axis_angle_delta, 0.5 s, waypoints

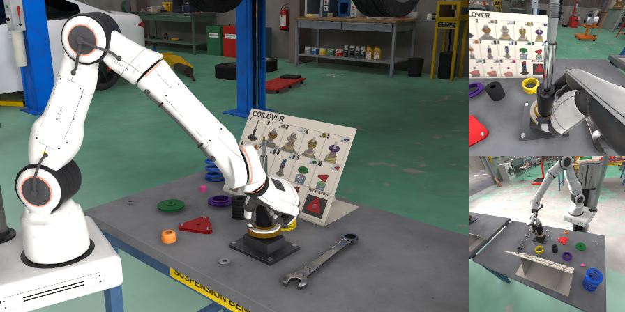R 559 -139 807, 3 50 -87, 100 -9 -1, 33, tips 22 31 176, 22 108 178, 9 64 89, -14 61 80, -31 59 72. Camera -114 -1214 1391, 46 83 -31, 87 -49 -2

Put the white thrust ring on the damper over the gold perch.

position: 0.0 0.1 0.1; gripper: 5.7; thumb: 0.0 -1.8 0.0; index: 0.0 1.2 0.0; middle: 0.0 -0.2 1.5; ring: 0.0 -0.2 1.0; little: 0.1 -0.3 1.0
